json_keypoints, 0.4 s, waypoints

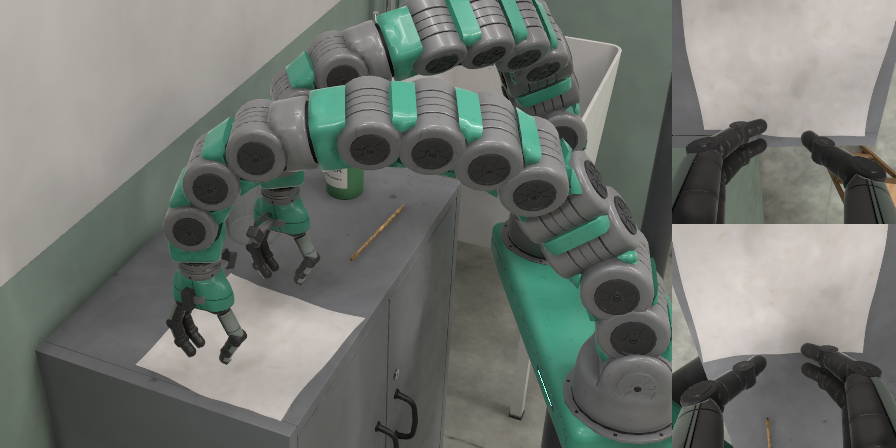R 556 -17 68, 0 -1 -100, 83 -56 1, 36, tips 0 -27 145, 12 26 147, -12 26 147. L 674 159 67, 0 0 -100, -83 55 0, 36, tips 0 27 145, 12 -26 147, -12 -26 147. Camera 576 1290 1051, -7 -82 -56, -100 9 -1
{"right": {"points": [555.5, -16.7, 187.6, 532.8, -1.9, 67.4, 579.0, -33.0, 67.7], "thumb": [0.0, -27.1, 145.0], "index": [11.5, 25.7, 146.8], "middle": [-11.5, 25.7, 146.8]}, "left": {"points": [673.8, 159.5, 187.2, 650.5, 174.7, 67.2, 696.7, 143.9, 67.2], "thumb": [0.0, 26.8, 145.2], "index": [11.5, -25.8, 146.6], "middle": [-11.5, -25.8, 146.6]}}

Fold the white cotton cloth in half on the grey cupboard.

{"right": {"points": [558.3, -13.8, 135.8, 536.1, 1.1, 15.5, 582.7, -30.3, 16.1], "thumb": [0.0, -27.4, 145.1], "index": [11.5, 25.2, 146.2], "middle": [-11.5, 25.2, 146.2]}, "left": {"points": [670.6, 155.2, 135.7, 648.5, 170.0, 15.4, 695.0, 139.1, 16.0], "thumb": [0.0, 27.0, 145.2], "index": [11.5, -26.0, 146.6], "middle": [-11.5, -26.0, 146.6]}}
